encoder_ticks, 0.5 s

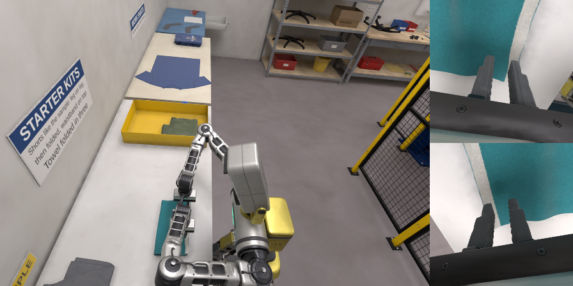R joints 109 54 -119 132 88 -72 -14, 320 -193 885, 0 0 -100, 100 0 0, 20. L joints 103 7 -109 109 97 -70 9, 321 -31 885, 0 1 -100, -100 0 0, 20. Torso joints 377. Base. Camera 295 496 2010, -9 -72 -68, -99 3 11
3284,2663,690,3553,3054,1224,1889,20,3221,2126,809,3288,3152,1251,2147,20,377,0,0,2048

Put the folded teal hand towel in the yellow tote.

3199,2614,667,3455,2996,1280,1860,0,3151,2112,758,3201,3105,1290,2089,0,380,0,0,2048
